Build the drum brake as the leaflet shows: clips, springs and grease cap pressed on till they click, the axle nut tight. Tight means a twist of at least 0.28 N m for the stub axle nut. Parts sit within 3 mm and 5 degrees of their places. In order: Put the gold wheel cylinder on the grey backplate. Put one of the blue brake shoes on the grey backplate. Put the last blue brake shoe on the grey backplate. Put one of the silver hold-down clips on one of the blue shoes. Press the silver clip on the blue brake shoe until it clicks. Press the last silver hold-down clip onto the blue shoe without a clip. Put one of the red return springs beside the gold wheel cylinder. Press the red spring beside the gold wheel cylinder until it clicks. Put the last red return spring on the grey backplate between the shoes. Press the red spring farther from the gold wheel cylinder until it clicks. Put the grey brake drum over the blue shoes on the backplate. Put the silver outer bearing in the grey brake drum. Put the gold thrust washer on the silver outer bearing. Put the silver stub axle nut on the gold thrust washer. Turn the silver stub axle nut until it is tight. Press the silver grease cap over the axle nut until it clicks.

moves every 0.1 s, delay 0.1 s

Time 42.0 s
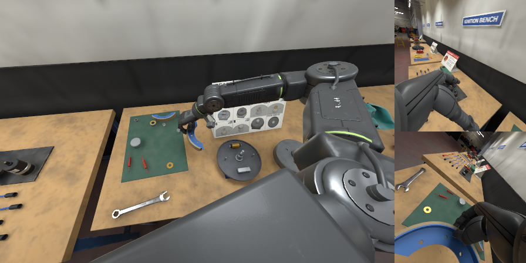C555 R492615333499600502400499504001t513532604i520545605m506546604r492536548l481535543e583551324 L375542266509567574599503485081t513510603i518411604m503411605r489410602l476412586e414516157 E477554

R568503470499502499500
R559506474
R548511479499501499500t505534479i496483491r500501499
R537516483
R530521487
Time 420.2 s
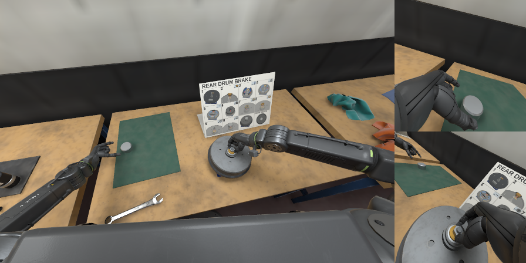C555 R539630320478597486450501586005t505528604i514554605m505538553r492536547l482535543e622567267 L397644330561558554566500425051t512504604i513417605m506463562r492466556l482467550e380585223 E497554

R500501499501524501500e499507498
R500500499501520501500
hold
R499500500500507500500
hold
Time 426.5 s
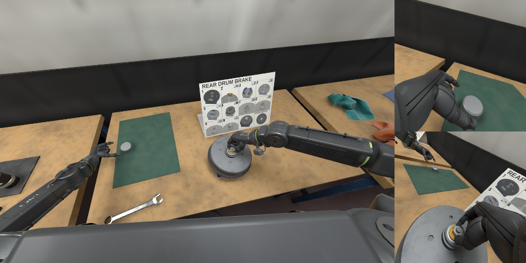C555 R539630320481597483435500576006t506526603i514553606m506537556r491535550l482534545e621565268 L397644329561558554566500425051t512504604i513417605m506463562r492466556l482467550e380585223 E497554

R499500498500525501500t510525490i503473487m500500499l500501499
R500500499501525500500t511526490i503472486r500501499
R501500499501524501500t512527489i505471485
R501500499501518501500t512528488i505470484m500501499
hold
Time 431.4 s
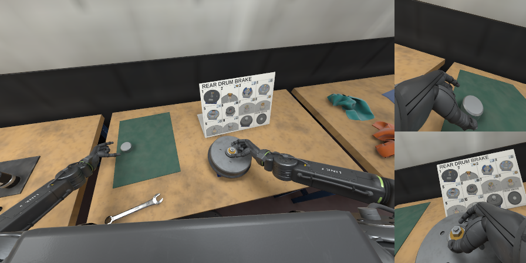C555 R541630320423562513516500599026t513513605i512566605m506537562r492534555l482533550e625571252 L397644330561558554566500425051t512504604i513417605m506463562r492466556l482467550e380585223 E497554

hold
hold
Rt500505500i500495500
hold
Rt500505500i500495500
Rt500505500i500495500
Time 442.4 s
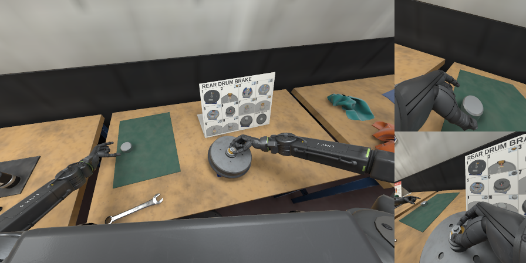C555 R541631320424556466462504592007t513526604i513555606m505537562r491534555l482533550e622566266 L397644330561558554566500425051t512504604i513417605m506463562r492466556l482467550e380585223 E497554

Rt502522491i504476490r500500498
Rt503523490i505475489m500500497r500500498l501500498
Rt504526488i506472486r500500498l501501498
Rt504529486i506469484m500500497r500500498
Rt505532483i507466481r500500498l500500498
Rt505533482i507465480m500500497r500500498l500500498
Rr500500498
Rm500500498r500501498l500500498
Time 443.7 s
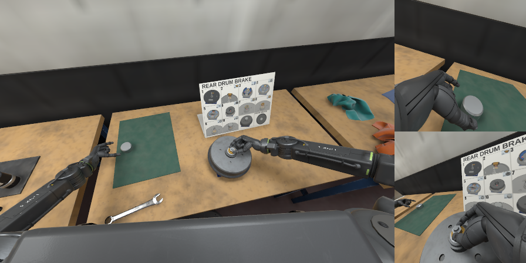C555 R540631320421556474471504596006t511527604i513554606m505538553r492535548l482534543e623566264 L397644330561558554566500425051t512504604i513417605m506463562r492466556l482467550e380585223 E497554

R500500497500520500500t506533482i506465479
R500501497499519500500i506467480
R500501498499518499500
R500501498500516499500i506466480
R500501499501515500500
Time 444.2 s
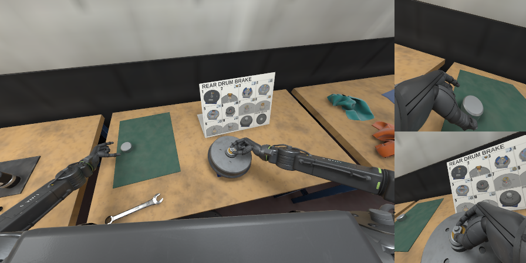C555 R540630320417556494496505600005t508528603i514554606m505538552r492536547l482535542e625569255 L397644330561558554566500425051t512504604i513417605m506463562r492466556l482467550e380585223 E497554

R500501499501514500500
R501502499501513500500
R501502500501511500500t511531484
hold
hold
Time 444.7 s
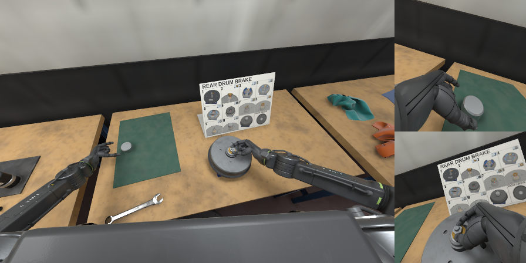C555 R541630320418556507512505599005t507529603i514554606m505538552r492536547l482535542e624575248 L397644330561558554566500425051t512504604i513417605m506463562r492466556l482467550e380585223 E497554

hold
hold
Rt508534482i506469482
Rt505526488i504478489
Rt501509497i501493498
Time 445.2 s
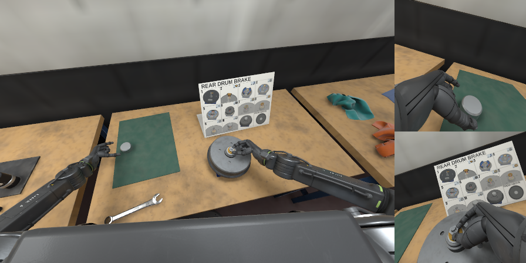C555 R541631320418556510515505599004t512527604i513549604m505538552r492536547l482535542e623576246 L397644330561558554566500425051t512504604i513417605m506463562r492466556l482467550e379585223 E497554

Rt499499500i500502500
Rt500498500i500502500
Rt500497500i500502500
Ri500502500
Rt501493500i500506501m500500502r500499501l500500501
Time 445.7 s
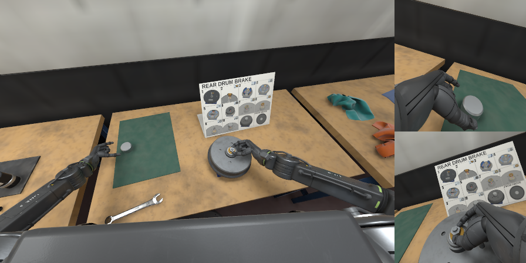C555 R541631320418556510515505599009t510524604i513553604m505538552r492536547l482535542e623576246 L397644330561558554566500425051t512504604i513417605m506463562r492466556l482467550e380585223 E497554

Rt502487500i500515501m500499505r500498503l501498502
Rt502485501i499520501m500498506r500499505l500499503
Rt501492500i499514500m500499506l500499505
Rt501498500i500502500m500500505r500500502l500499504
Ri500496500r500500502l500500503
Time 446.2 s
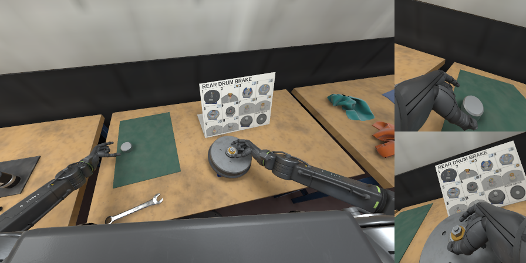C555 R541631320418556510515504599031t512510604i513572605m505536560r492535552l482534547e623577246 L397644330561558554566500425051t512504604i513417605m506463562r492466556l482467550e380585223 E497554

hold
Rr500500502l501500501
hold
Rr500500502
Rl500500501
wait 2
R504490500r500499500
R508481500
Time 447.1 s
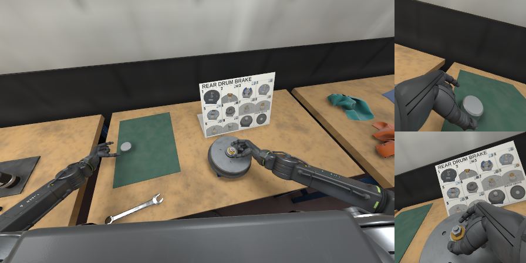C555 R541631320418556510515504599029t513511604i513568605m505536562r492534555l482533550e623577246 L397644330561558554566500425051t512504604i513417605m506463562r492466556l482467550e380585223 E497554

R512475501502498499500
R514474502505494498500
R516477503510488495500
R516481504515482492500 L501500500
R517486504518478490500 L503506504
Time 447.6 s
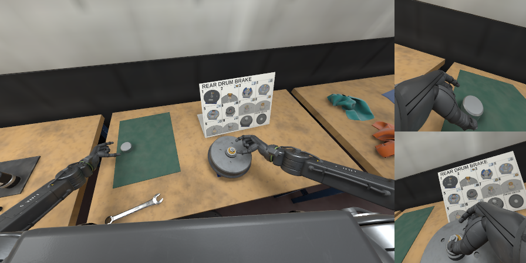C555 R545622321419558508510500600029t513511604i513568605m505536562r492533555l482533550e626567246 L397644330561558554566500425051t512504604i513417605m506463562r492466556l482467550e380585223 E497554

R517488504519476489500 L505512509
R517489504519475489500 L509517513
R517489504520475488500 L513519514
R518489503520475488500 L513518512
R518489503520475488500 L512515510
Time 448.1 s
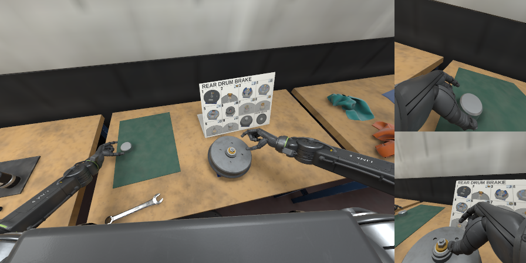C555 R552618323427569499475475594029t513511604i513568605m505536562r492533555l482533550e628561247 L400649333561557554566500425051t512504604i513417605m506463562r492466556l482467550e382590227 E497554

R517488503520475489500 L510512507
R517489502520475489500 L508509506
R517489502520475489500 L505506504
R517489502519475488500 L503503502
R516490502518477489500 Lm499500501
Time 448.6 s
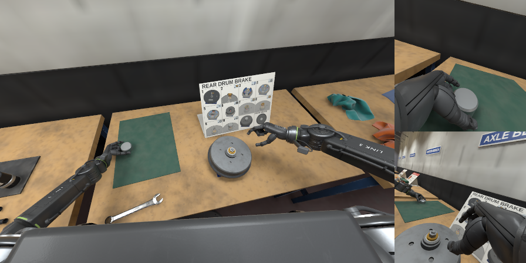C555 R559614324441580498441458569029t513511604i513568605m505536562r492533555l482533550e627560249 L403654337561558554566500425051t512504604i513417605m506463561r492466556l482467550e385595230 E497554

R514491502516480490500
R509494502511486493500
Lm500500502
hold
Lm500501503
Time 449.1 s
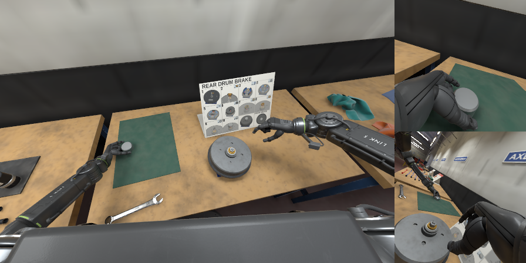C555 R565611325451587500421456543029t513511604i513568605m505536562r492533555l482533550e627562250 L404654337561558554566500425051t512504604i513417605m505463561r492466556l482467550e385595231 E497554

hold
hold
Rt504502501i500503500m500500501 Lm500500503
Rt525515499i501516498m499502515r500499504l500500501
Rt542534488i504534491m498523538r498507528l500500514 Lm500499503
Rt540551473i507543481m498567537r495542545l493518534
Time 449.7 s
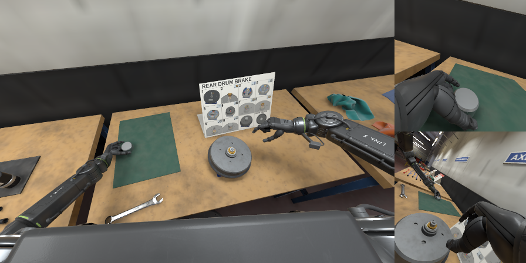C555 R565611325452588501421456542028t521514605i513573605m505536566r492533556l482533550e627563250 L404654337561558554566500425051t512504604i513417605m505464562r492466556l482467550e385595231 E497554

Rt515557463i508534480m499583511r492579527l485554530
Rt489547467i506517487m500567484r494578498l484567506
Rt485527481i503507492r500543485l489549487
Rt495508494i501500500m501509492l498516491
Rt499495505i495482515m500485510r501494504l499504497
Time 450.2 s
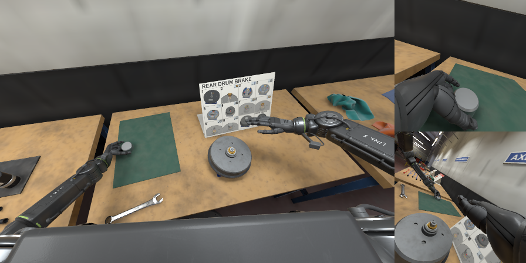C555 R565611325452588501421456542024t550585563i522618584m503626589r484615589l466597578e627563250 L404654337561558554566500425051t512504604i513417605m505464562r492466556l482467550e385595231 E497554

Rt495482511i492454525m500440516r502464514l502484510
Rt486471510i493432519m501416488r504428497l509450507 Lm500499503
Rt476464501i498443506m502433463r505430467l515436482
Rt477468495i500469498m502470462r505459459l512454467
Rt483478495m501494481l508485471 Lm500498503
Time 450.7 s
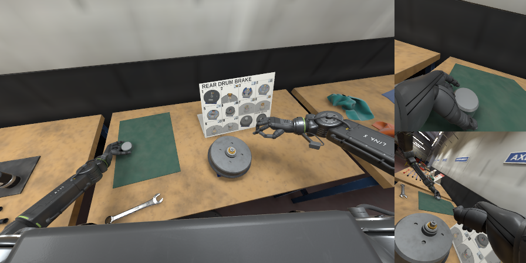C555 R565611325452588501421456542000t535559573i514554608m504542582r490544586l473548582e627563250 L404654337561558554566500425051t512504604i513417605m505464562r492466556l482467550e385595231 E497554

Rt492491497i500498499m500499494l503498488
R500500499t496498498r500499495l501500495
Rt499500499m500500499r500500495l500500497 L501500500499500502500t500494500i500505500m500500501
Rt499500498 L502499501496500505500
Rt499500499l500500499 L503497501493500508500t500495500i500504500
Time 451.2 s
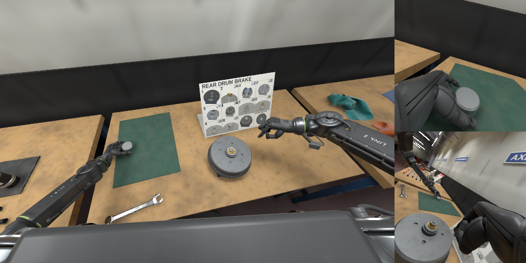C555 R565611325452588500421456542000t520537569i515540605m505536563r492533557l481532551e627563250 L404655337561558554566500425049t513503604i513419606m505463564r492466556l482467550e385595231 E497554

Rt499500499 L503496500491500510500t500495500i500504500m500500499
Rt499500499i500501500 L501497499492500509500t500495500i500504500
L499498498494500506500t500495500i500504500
Lt500496500i500504500
Ri499501501 Lt500496500i500504500
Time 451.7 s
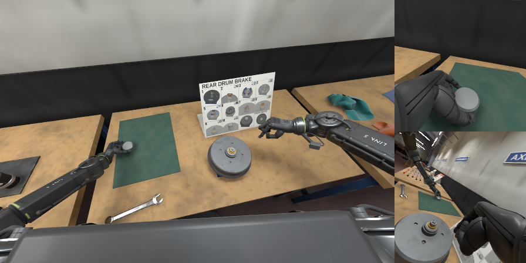C555 R565611325452588500421456542000t518536568i515538604m505536563r492534555l481532550e627562250 L405654337554569548567500425037t513494604i513426606m505463562r492466556l482467550e379586237 E497554

Li500504500
Lt500495500i500506500
Ri500502501 Lt501481498i501520498m500500498r500500498l501500498
Ri500501500 Lt502468493i503532493m500500497
Lt503465491i504535491r500500497
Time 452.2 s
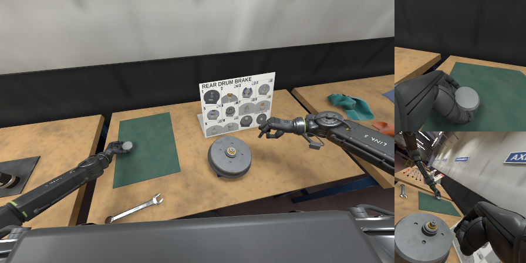C555 R565611325452588500421456542000t518537568i515540604m505536563r492534555l481532550e627562250 L405654337553571547566500425033t512491604i512429606m505463562r492466555l482467550e379585238 E497554

Lt503463489i504536489m500500497l501500498
Lr500500498
Lm500500497r500500498l500500498
Lr500500498l500500498
R500499499
Lm500500498r500500498l500500498
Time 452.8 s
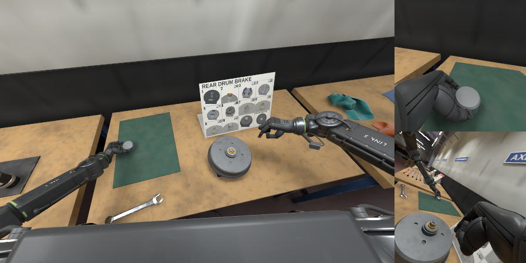C555 R565611325452588500421456542000t518537568i515540604m505536563r492534555l481532550e627562250 L405654337553571547566500425029t512489605i511431605m505463556r492466551l482467546e379585238 E497554

hold
L501500500
L501501500t502465489i506536489m500500498r500499498l500499499
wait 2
L500489500
L502477500m500499499r499499499l500499499
L509464499500502500500
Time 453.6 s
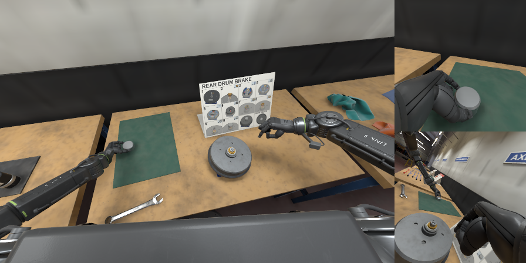C555 R565611325452588500421456542000t518537568i515540604m505536563r492534555l481532550e627562250 L405653337553571547567500425029t512489604i511431605m505463553r492465548l482466543e379585238 E497554

L519457497500503500500
L534453495500505500500
L547451493500507500500
L556450493500508500500
L561451492500509500500
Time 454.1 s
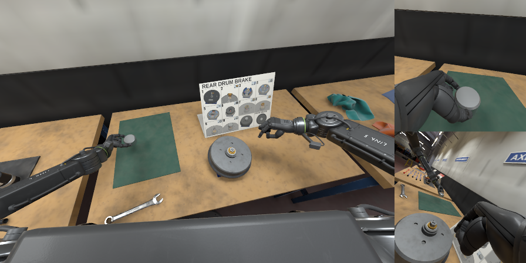C555 R565611325452588500421456542000t518537568i515540604m505536563r492534555l481532550e627562250 L416635336555571544563500422029t511489604i511431605m505462552r491465547l482465543e374573239 E497554

L564454492500510499500
L567459491500511499500
L570470491500515499500
L573481491500519500500
L576491491500521500500e518533529
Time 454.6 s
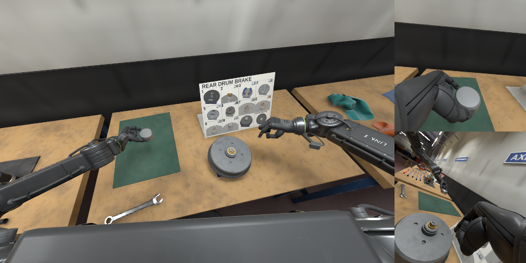C555 R565611325452588500421456542000t518537568i515540604m505536563r492534555l481532550e627562250 L443619333561571535550500413029t511488604i511431605m505462552r491465547l482465543e374574244 E497554

L578495491501522499500
L579497491501523499500
L578498491500523499500
L578499491500523500500
L578499491500523500500e540526544
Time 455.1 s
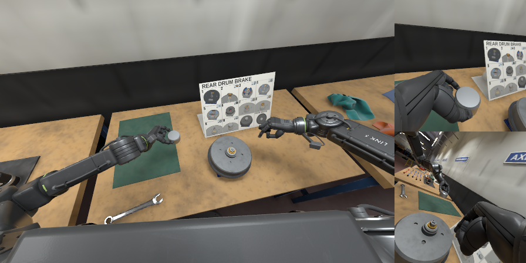C555 R565611325452588500421456542000t518537568i515540604m505536563r492534555l481532550e627562250 L475617329569571515521500402029t511488604i511431605m505462552r491465547l482465543e384589256 E497554

L579499491500523499500e543521545
L578499492500523499500e546517545
L576500492500522499500e548513543
L572500492500520500500e548509540
L561501493500516500500e544506533
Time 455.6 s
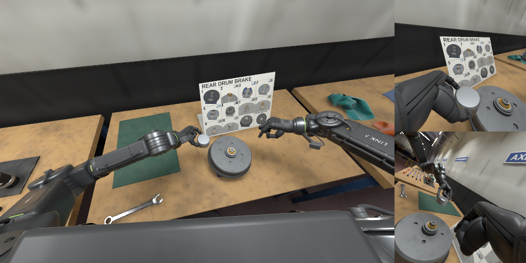C555 R565611325452588500421456542000t518537568i515540604m505536563r492534555l481532550e627562250 L506618324570571493490500401029t511488604i511431605m505462552r491465547l482465543e402598274 E497554

L550502494500512500500e538505525
L542503494500509499500e533505518
L537504495500507499500e531505514
L535504495500506499500e531505512
L534505495501505500500e530505511
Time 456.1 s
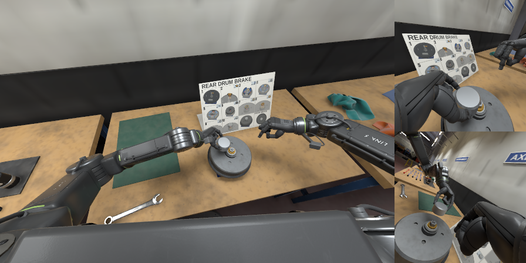C555 R565611325452588500421456542000t518537568i515540604m505536563r492534555l481532550e627562250 L526619322568571481474499403029t511488604i511431605m505462552r491465547l482465543e417600284 E497554

L532505496501504500500
L528504496500504500500
L519503497
hold
hold
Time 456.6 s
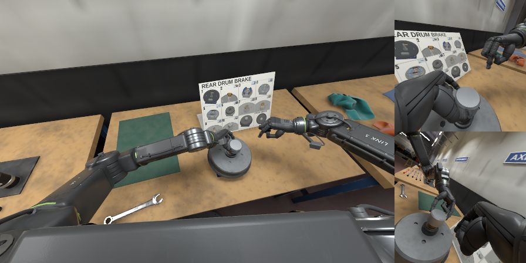C555 R565610325452588500421456542000t518537568i515540604m505536563r492534555l481532550e626562250 L538621320567571477468499405029t511488604i511431605m505462552r491465547l482465543e428602288 E497554

hold
hold
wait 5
L498498498
hold
hold
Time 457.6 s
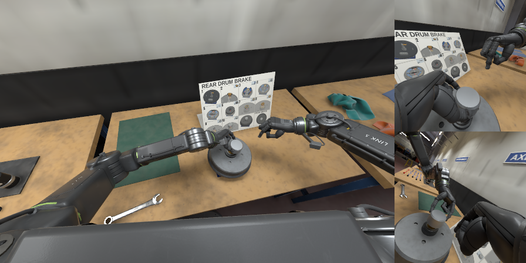C555 R565610325452588500421456542000t518537568i515540604m505536563r492534555l481532550e626562250 L538621320567571477468499405029t511488604i511431605m505462552r491465547l482465543e429602288 E497554

L499499499
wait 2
L496503499500500497500
L492507500499500494500
L491510500t502465489r500499500
L493512500
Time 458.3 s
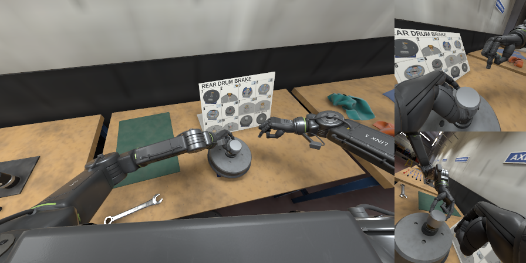C555 R565610325452588500421456542000t518537568i515540604m505536563r492534555l481532550e626562250 L537622320569568477468500405029t511488604i511431605m505462552r491465547l482465543e427602287 E497554

L496512499
L498511499
L499508499
hold
hold
